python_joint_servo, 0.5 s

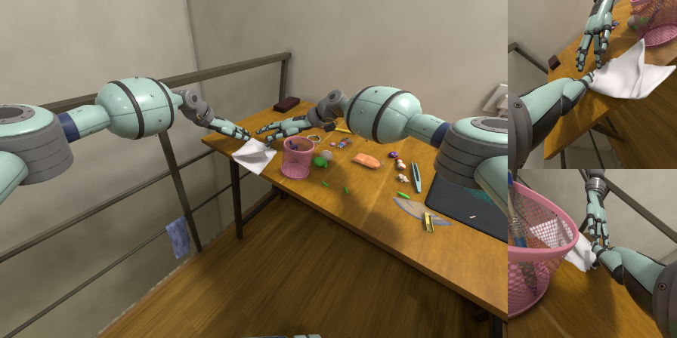R joints 91 28 -99 51 -45 51 122, 716 -133 742, 8 16 -98, 41 90 18, 10, tips 55 104 74, 22 104 125, 4 153 102, -18 145 97. L joints 95 19 -103 56 113 -48 -21, 711 62 742, -1 0 -100, -62 78 1, 23, tips 55 -104 74, 24 -131 110, 5 -153 102, -18 -145 97. Torso joints 167. Camera 131 -4 1124, 78 -3 -63, -4 -100 0
right.servo_j([1.581, 0.480, -1.726, 0.896, -0.792, 0.894, 2.121])
right.gripper.move(0.010)
right.move_thumb(0.055, 0.104, 0.074)
right.move_index(0.022, 0.104, 0.125)
right.move_middle(0.004, 0.153, 0.102)
right.move_ring(-0.018, 0.145, 0.097)
left.servo_j([1.655, 0.326, -1.800, 0.970, 1.970, -0.836, -0.374])
left.gripper.move(0.023)
left.move_thumb(0.055, -0.104, 0.074)
left.move_index(0.024, -0.131, 0.110)
left.move_middle(0.005, -0.153, 0.102)
left.move_ring(-0.018, -0.145, 0.097)
torso.move(0.167)

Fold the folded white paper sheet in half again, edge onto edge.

right.servo_j([1.580, 0.487, -1.730, 0.900, -0.795, 0.898, 2.119])
right.gripper.move(0.008)
right.move_thumb(0.056, 0.104, 0.074)
right.move_index(0.019, 0.101, 0.126)
left.servo_j([1.654, 0.324, -1.798, 0.964, 1.971, -0.838, -0.378])
left.move_thumb(0.056, -0.104, 0.075)
